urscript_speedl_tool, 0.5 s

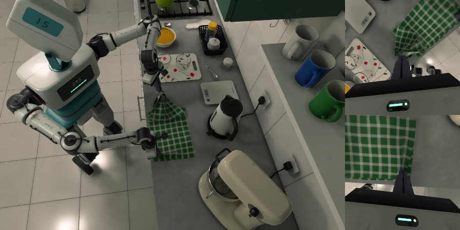R -8 1213 457, 26 97 3, 8 1 -100, 3. L -17 1058 776, 20 98 3, -44 12 -89, 3. Camera 1237, 5 86 50, 100 -5 0

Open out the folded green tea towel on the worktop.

speedl(in_tool([0.015, -0.001, -0.056, -0.01, -0.01, 0.00]), a=5) # right
rq_move(247) # right
speedl(in_tool([0.000, 0.000, 0.000, 0.00, 0.00, 0.00]), a=5) # left
rq_move(244) # left
